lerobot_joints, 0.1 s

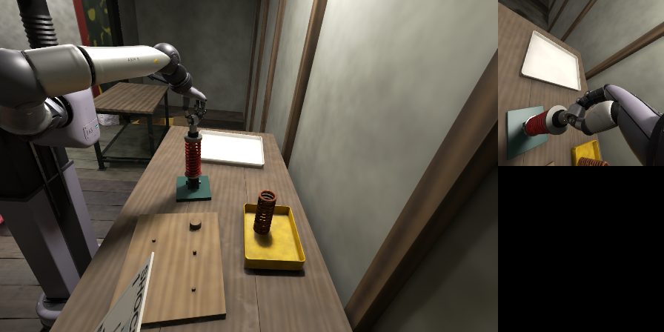R joints 135 47 67 109 -65 -57 11, 463 -42 276, -1 -1 -100, 68 73 -2, 11, tips 12 28 104, 20 51 105, 5 52 105, -8 34 51. Torso joints 753. Base. Camera 572 -757 539, 10 86 -50, 99 -5 12
{"j1.pos": 135.3, "j2.pos": 47.2, "j3.pos": 67.4, "j4.pos": 108.8, "j5.pos": -64.9, "j6.pos": -57.0, "j7.pos": 11.1, "grip.pos": 13, "thumb_x.pos": 12.1, "thumb_y.pos": 28.3, "thumb_z.pos": 103.7, "index_x.pos": 20.0, "index_y.pos": 51.0, "index_z.pos": 105.2, "middle_x.pos": 5.1, "middle_y.pos": 52.2, "middle_z.pos": 104.8, "ring_x.pos": -8.3, "ring_y.pos": 33.8, "ring_z.pos": 51.5, "t1.pos": 752.9, "forward.pos": 0.0, "left.pos": 0.0, "turn_left.pos": 0.0}

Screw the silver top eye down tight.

{"j1.pos": 147.2, "j2.pos": 38.7, "j3.pos": 58.3, "j4.pos": 115.0, "j5.pos": -79.8, "j6.pos": -61.2, "j7.pos": 60.7, "grip.pos": 0, "thumb_x.pos": 14.8, "thumb_y.pos": 45.4, "thumb_z.pos": 97.2, "index_x.pos": 18.3, "index_y.pos": 41.0, "index_z.pos": 101.5, "middle_x.pos": 4.4, "middle_y.pos": 42.5, "middle_z.pos": 100.6, "ring_x.pos": -8.3, "ring_y.pos": 33.7, "ring_z.pos": 50.6, "t1.pos": 752.9, "forward.pos": -0.1, "left.pos": 0.0, "turn_left.pos": 0.0}
